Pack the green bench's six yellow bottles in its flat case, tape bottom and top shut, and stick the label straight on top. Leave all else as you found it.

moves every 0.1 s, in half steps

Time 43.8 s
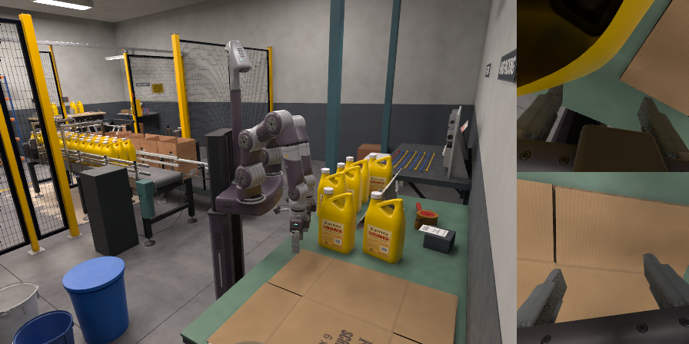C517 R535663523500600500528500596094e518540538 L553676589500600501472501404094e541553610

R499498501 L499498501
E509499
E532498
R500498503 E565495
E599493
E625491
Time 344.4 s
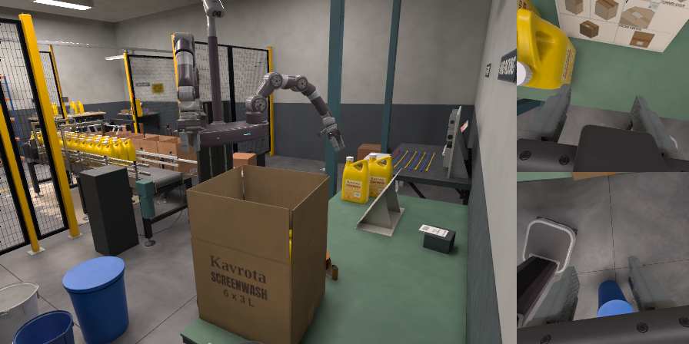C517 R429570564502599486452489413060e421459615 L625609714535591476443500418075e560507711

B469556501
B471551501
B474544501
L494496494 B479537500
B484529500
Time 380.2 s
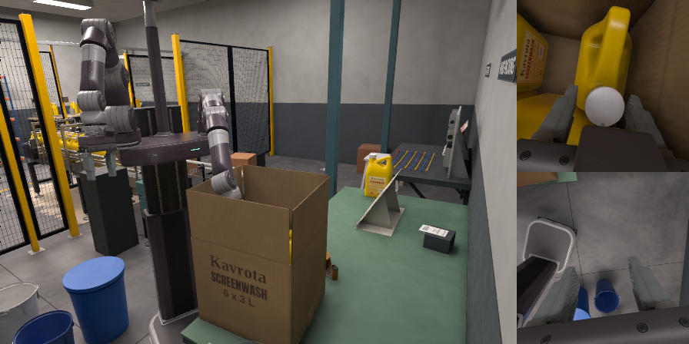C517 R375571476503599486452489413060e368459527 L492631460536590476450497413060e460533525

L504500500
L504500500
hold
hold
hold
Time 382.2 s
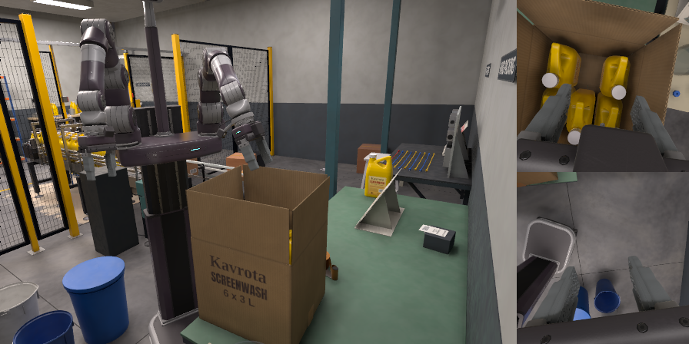C517 R375571475503599486452489413060e368459527 L504565475535592480450501414075e462482545

L602498552505500503500
L599498557505500503500
L594498561503500502500
L591496566502500501500
L589496570501500503500
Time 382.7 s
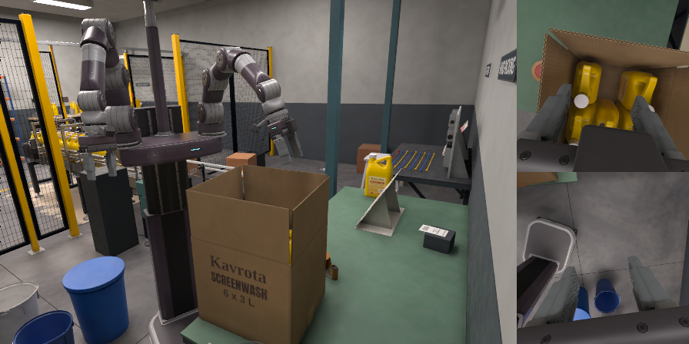C517 R376571476503599486452489413060e368459527 L529565490531593483449501414075e475482552

L585498572502500504500
L583500576
L581498579502502501500
L577498581
L572498586
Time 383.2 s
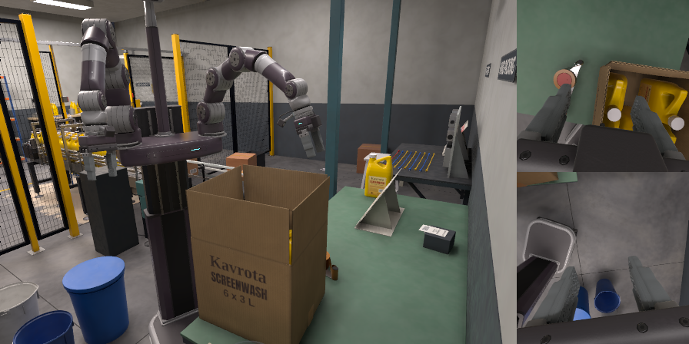C517 R376571476503599486452489413060e368459527 L551566510529594483448501415075e486481561

L567500587502500501500
L565502590499502502500
L561510593
L555522594
L550532591
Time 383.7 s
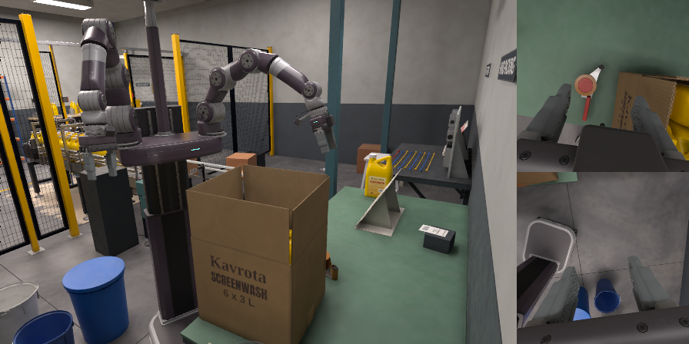C517 R376570476503599486452489413060e368459527 L567569533527594482447499415075e495482571

L546538591500500500500
L542542593498502499500
L537544594
L533546597499500497500
L530544597499500497500
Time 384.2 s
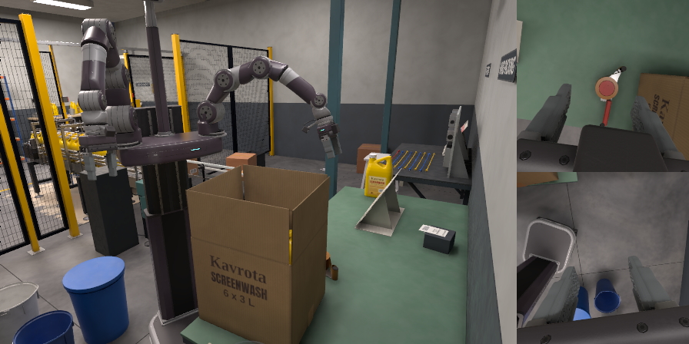C517 R376570476503599486452489413060e368459527 L578581558527594480446498416075e504488583

L526544597499500497500
L523542598499500497500
L517544599499500497500
L515544600499500495500
L511544602499500495500
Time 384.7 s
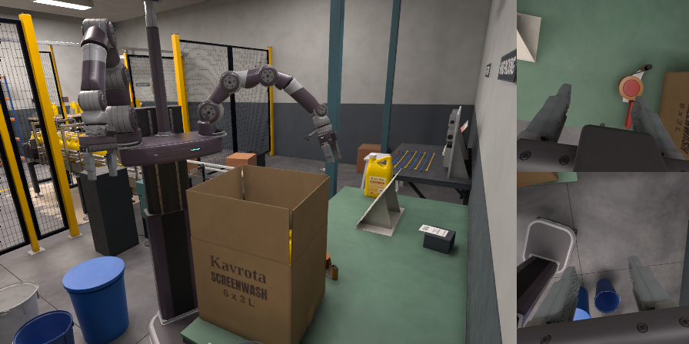C517 R376570476503599486452489413060e368459527 L584593583530593478445498416075e510497596

L506542602499500495500
L502542602499500495500
L497544601500500496500
L495542602500500496500
L493542601500500493500
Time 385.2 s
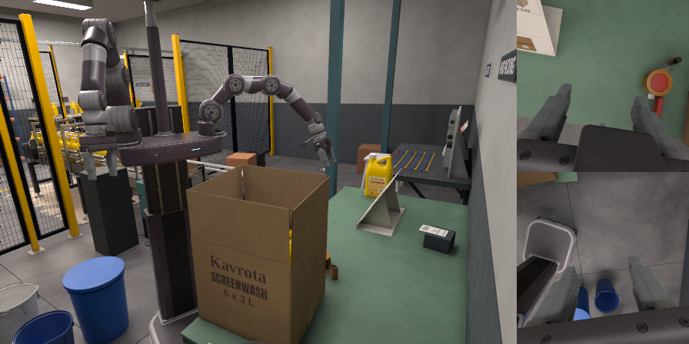C517 R376570476503599486452489413060e368459527 L584605610533592476444498417075e513506611

L493540594500500493500
L493524561
hold
hold
hold
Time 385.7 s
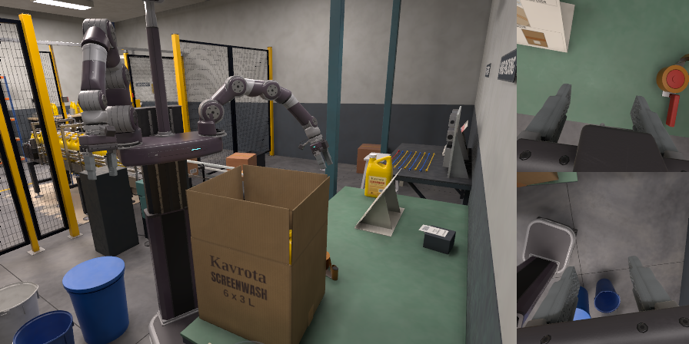C517 R376570476503599486452489413060e368459527 L583610620535591476444500417075e512512619

hold
hold
L497498498
L495498497
hold
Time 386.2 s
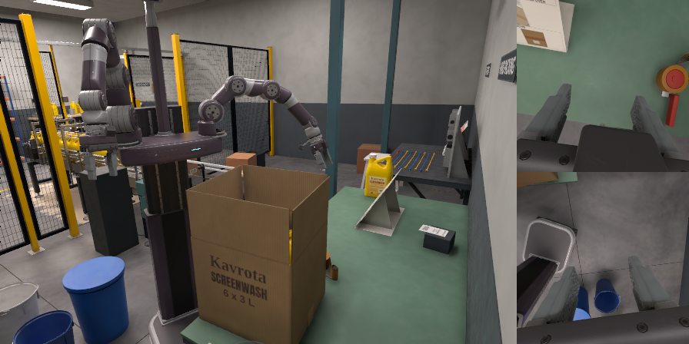C517 R376570476502599486452489413060e368459527 L583610620535591476444500417075e512512619

hold
hold
hold
B499502500
B498506500
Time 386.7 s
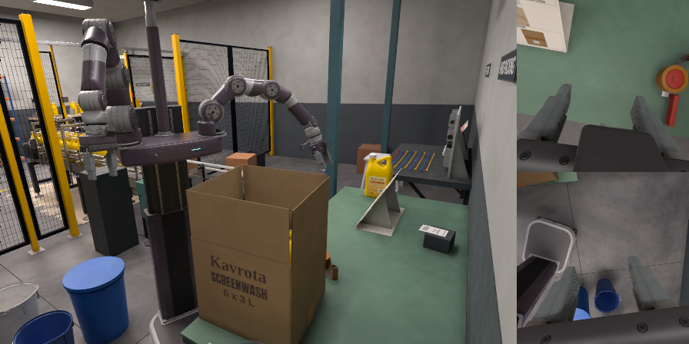C517 R376571476503599486452489413060e368459527 L583610620535591477444500417075e512512619

B495512500
B493518500
B490525500
B488530500
B485536500
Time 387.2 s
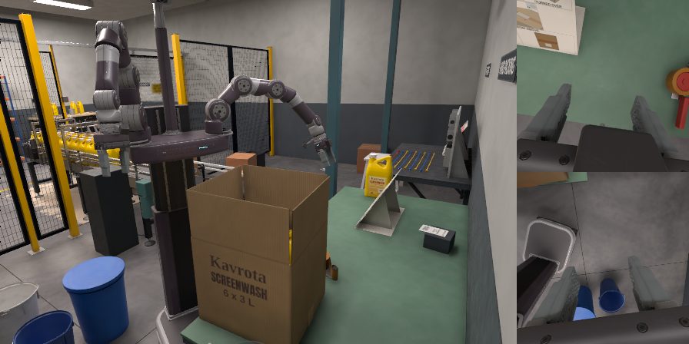C517 R384571486503599486452489413060e375459536 L591610630535591477444500417075e519512628

B483541500
B482546500
B480549501
B478553501
B477557500
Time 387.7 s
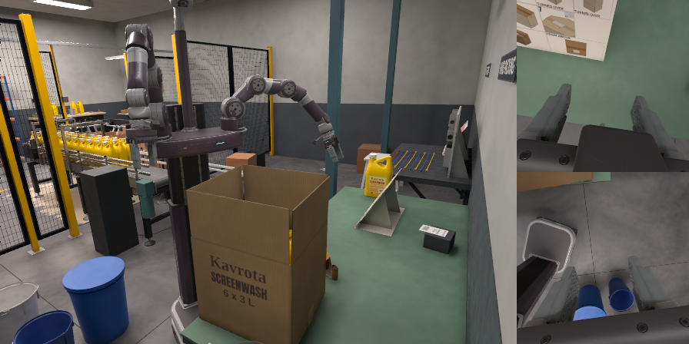C517 R401571508503599486452489413060e390459557 L608610653535591477445500417075e535512649

B476561500
B475564500
B473566500
B473567500
B472568501
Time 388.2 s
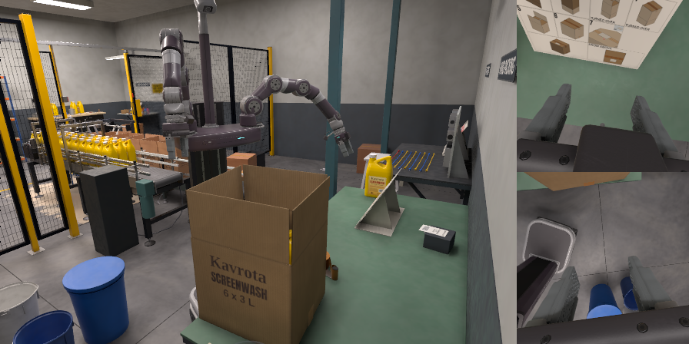C517 R423570538502599486452489413060e412459586 L630610682535591477445500417075e556512678

B472568501
B472568500
B473568500
B473567500
B474565501
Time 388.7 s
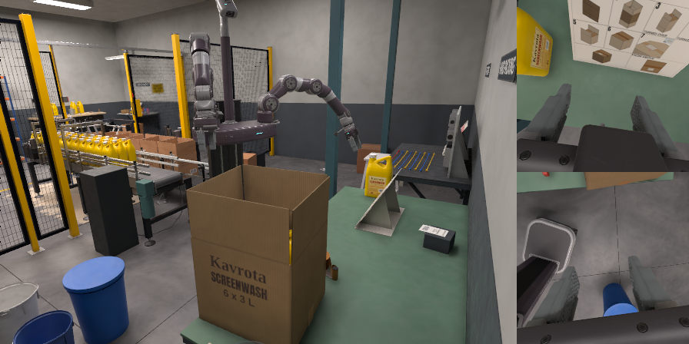C517 R446570569503599486452489413060e435459617 L653610713535591477445500417075e579512709

B475563501
B476560500
B477557500
B479553500
B480549500
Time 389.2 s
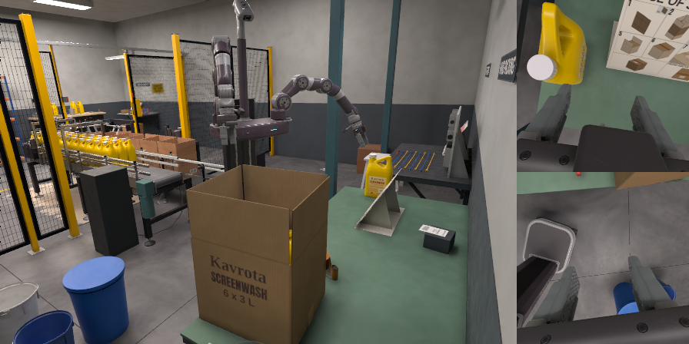C517 R466570595503599486453489413060e456459643 L672610740535591476445500417075e599512736

B482544500
B484540500
B486534500
B488529500
B491523501
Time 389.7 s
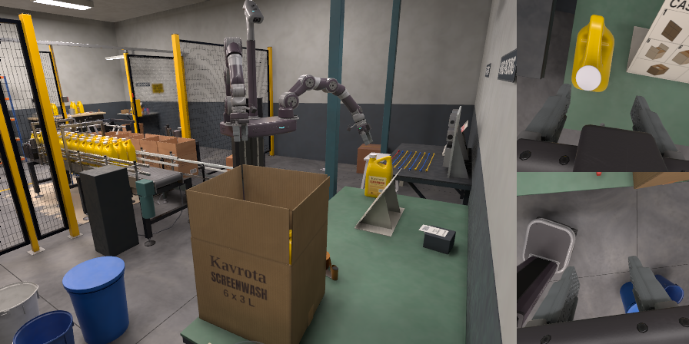C517 R478570611503599486453489413060e468459660 L684610756535591476445500417075e612511753

B493518501
B495511500
B498505499
hold
hold
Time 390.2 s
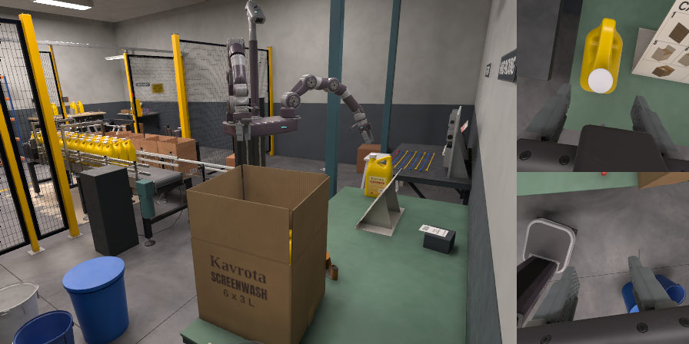C517 R480570614503599486453489413060e472459665 L687610759535591477445500417075e616511757

hold
hold
hold
hold
hold
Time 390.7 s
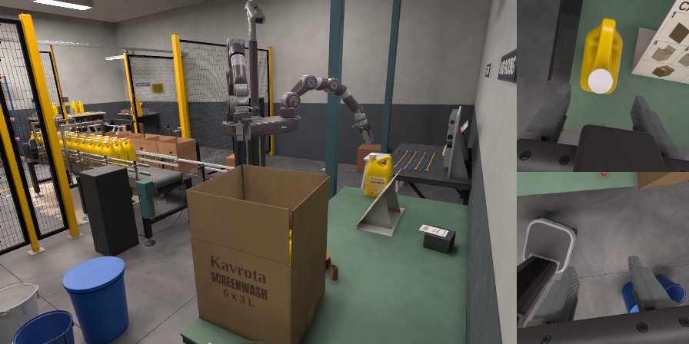C517 R481570614502599486453489413060e472459665 L687610759535591477445500417075e616512757

hold
L505538496500498500500
L514576492
L517584492500498500500
L516566493501498498500
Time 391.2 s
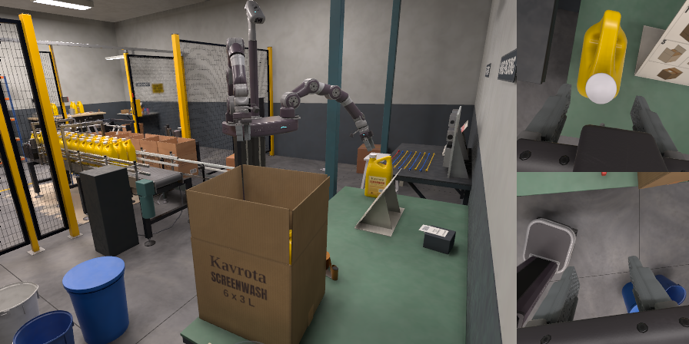C517 R480570614503599486453489413060e472459665 L690624758535591477446499416075e619523757

L511552493
L510544492
L508540491
L509538494
L505524496
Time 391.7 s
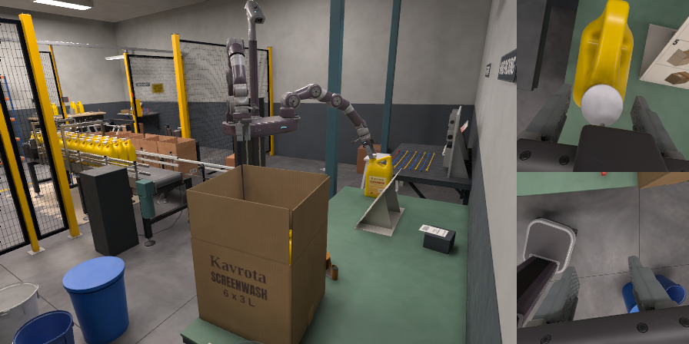C517 R480570614503599486453489413060e472459665 L693635756535591477446500416075e622536756

L501508498
hold
hold
hold
L497498501500498500460
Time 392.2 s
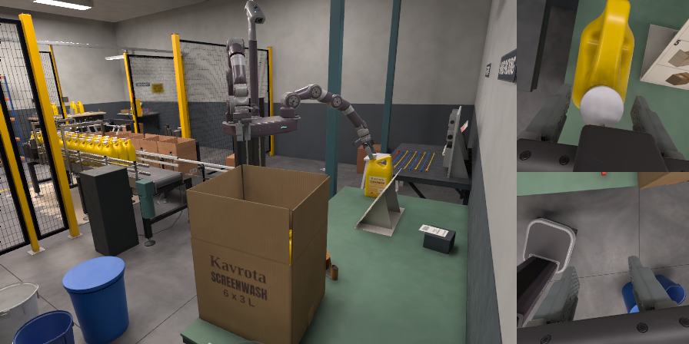C517 R480570614503599486453489413060e472459665 L693636756536591477446500416075e622537756

L497498501500498500460
L498498499500500500460
L498498499500500500460
L498498499500500500490
L498498499500500500490
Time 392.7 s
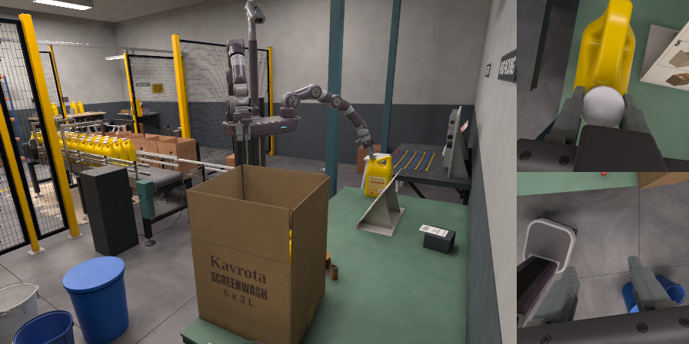C517 R480570614503599486453489413060e472459665 L693636756535591478447500415044e622537756

L498498499500500500490
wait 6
L507492492
L518486485
L533478476
L544472470
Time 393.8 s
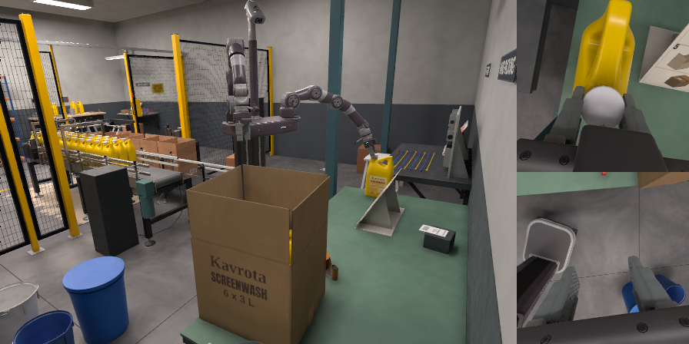C517 R480570614503599486453489413060e472459665 L696635754534591478447499415044e623538754

L545472469
L541472471
L531472479
L520468486
L515464490499502495500
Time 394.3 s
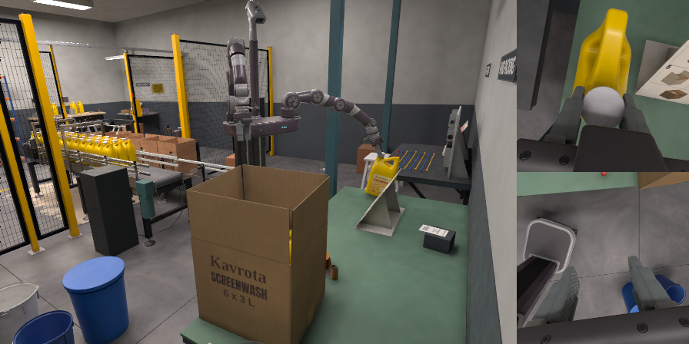C517 R481570614502599486453489413060e472459665 L704632748534592479447500415044e626542750

L511454493
L505436499
L502418501
L494392506
L491388506
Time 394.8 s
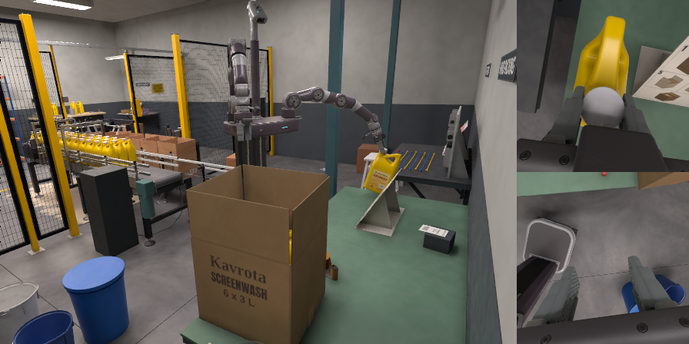C517 R481570614502599486453489413060e471459665 L706622747534591478446500416044e626533750

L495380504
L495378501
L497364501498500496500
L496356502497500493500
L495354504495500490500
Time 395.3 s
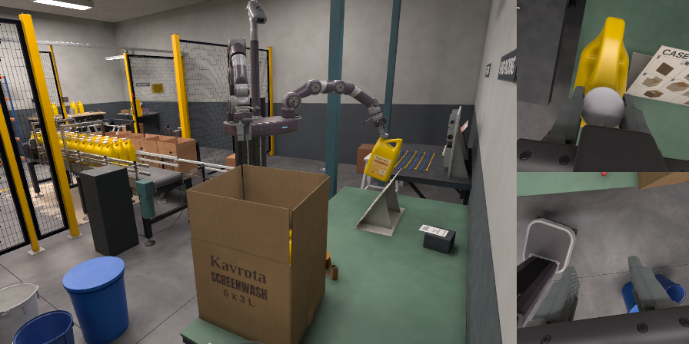C517 R481570614502599486453489413060e472459665 L707596747535591477446499416044e622512750

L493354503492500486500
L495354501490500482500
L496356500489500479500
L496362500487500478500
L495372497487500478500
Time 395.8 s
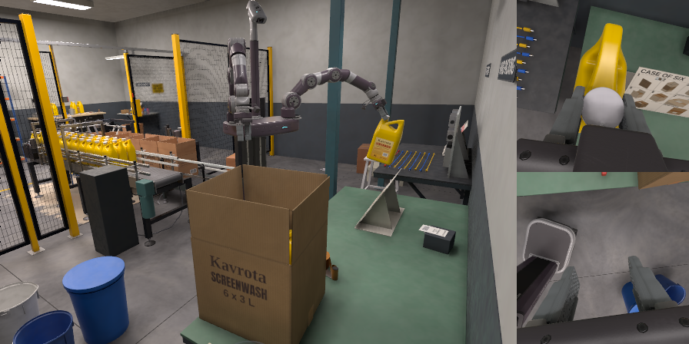C517 R481570614502599486453489413060e472459665 L707565746547583470447500415046e614494751

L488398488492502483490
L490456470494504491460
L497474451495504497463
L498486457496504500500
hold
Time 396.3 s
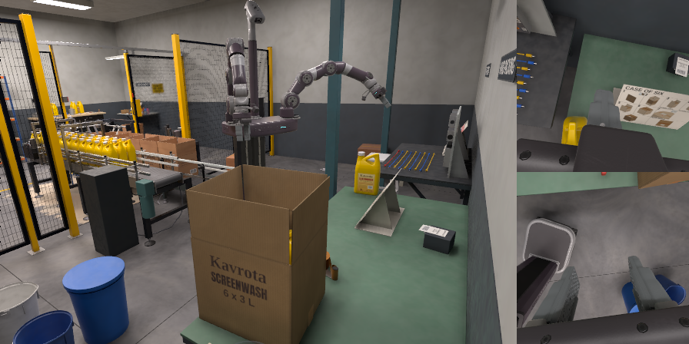C517 R480570614502599486453489413060e472459665 L706549739554577465445500417000e609486748

hold
hold
hold
L457510502501490510540
L422524502502482520540
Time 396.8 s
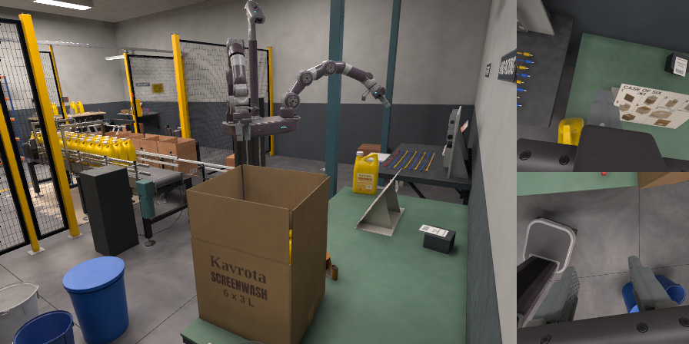C517 R480570614503599486453489413060e472459665 L703550739552578466447499415009e607484747

L401526501503478525540
R496500500 L397526500504478528540
L396528502504478528540
L397530503507478527516
L397530503507476527500
